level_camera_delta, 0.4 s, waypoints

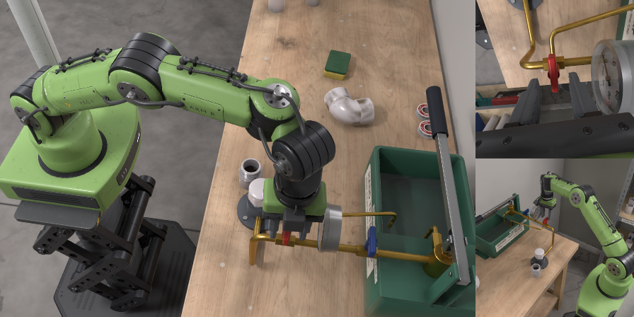R 86 686 358, 0 100 0, 100 0 -7, 40. Camera 914, 0 80 60, 100 0 0

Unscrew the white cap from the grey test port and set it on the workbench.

R490488563500528500515
